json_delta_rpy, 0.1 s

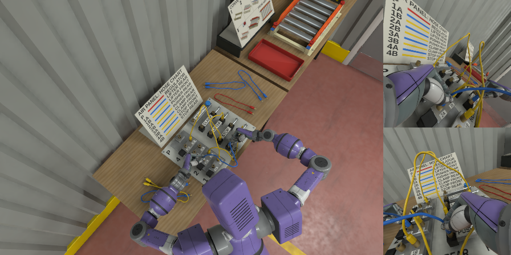R 518 -222 923, -8 78 -63, 99 11 1, 0, tips 16 38 126, 17 53 126, 6 45 63, -11 43 56. L 500 -34 921, -2 -92 -39, -100 3 -1, 0, tips 16 -37 126, 17 -53 126, 6 -45 63, -10 -42 56. Base. Camera 49 190 2370, 40 -15 -90, -39 -92 -2

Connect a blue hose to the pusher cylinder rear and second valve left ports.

{"right": {"position": {"x": 0.1, "y": 0.6, "z": -1.5}}, "left": {"position": {"x": 0.1, "y": 0.1, "z": -1.2}}}
